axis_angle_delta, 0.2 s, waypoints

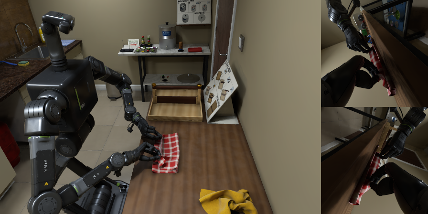R 415 -81 47, 94 7 -34, -6 100 5, 0, tips 16 42 123, 24 55 125, 7 54 124, -10 43 56, -22 42 51. L 405 76 46, 94 0 -34, -2 100 -7, 0, tips 16 -41 123, 23 -55 125, 7 -55 125, -10 -43 56, -22 -42 51. Base. Camera 545 -855 833, -11 84 -54, 99 11 -4

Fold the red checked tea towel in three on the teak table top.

right position: 0.6 0.0 0.2; rotation: 0.51 -0.86 0.00 0.5; thumb: 0.1 1.1 -0.4; index: -0.2 -0.8 -0.3; middle: -0.1 -0.6 -0.3; ring: 0.0 0.0 0.0; little: 0.1 0.0 0.0
left position: 0.5 0.1 0.2; rotation: -0.18 -0.98 0.01 0.4; gripper: 0.0; thumb: 0.1 -1.3 -0.5; index: -0.2 0.8 -0.3; middle: -0.1 0.6 -0.3; ring: 0.0 0.0 0.0; little: 0.0 0.0 0.0
